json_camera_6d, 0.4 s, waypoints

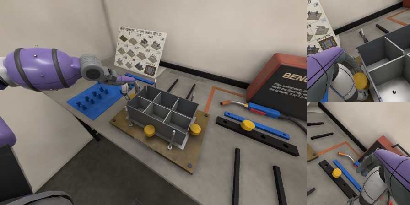R 415 38 212, 0 70 71, 25 -69 68, 63, tips 15 7 124, 23 86 126, 6 86 125, -10 40 66. L -99 -27 522, 22 77 60, -52 61 -60, 35, tips 15 -21 124, 24 -70 125, 6 -72 125, -10 -43 56. Base. Camera 433, 0 -70 -71
{"right": {"position": [0.415, 0.038, 0.212], "rotation": [-0.969, -0.175, 0.173, 0.246, -0.688, 0.683], "gripper": 0.063, "thumb": [0.015, 0.007, 0.124], "index": [0.023, 0.086, 0.126], "middle": [0.006, 0.086, 0.125], "ring": [-0.010, 0.040, 0.066]}, "left": {"position": [-0.099, -0.027, 0.522], "rotation": [0.826, 0.178, -0.534, -0.519, 0.610, -0.599], "gripper": 0.035, "thumb": [0.015, -0.021, 0.124], "index": [0.024, -0.070, 0.125], "middle": [0.006, -0.072, 0.125], "ring": [-0.010, -0.043, 0.056]}, "base": [0.000, 0.000, 0.000]}

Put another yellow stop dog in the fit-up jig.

{"right": {"position": [0.415, 0.038, 0.212], "rotation": [-0.969, -0.175, 0.173, 0.246, -0.688, 0.683], "gripper": 0.063, "thumb": [0.015, 0.007, 0.124], "index": [0.023, 0.086, 0.126], "middle": [0.006, 0.086, 0.125], "ring": [-0.010, 0.040, 0.066]}, "left": {"position": [-0.098, -0.024, 0.524], "rotation": [0.826, 0.178, -0.535, -0.519, 0.610, -0.599], "gripper": 0.021, "thumb": [0.018, -0.046, 0.117], "index": [0.022, -0.057, 0.122], "middle": [0.006, -0.059, 0.121], "ring": [-0.010, -0.043, 0.056]}, "base": [0.000, 0.000, 0.000]}
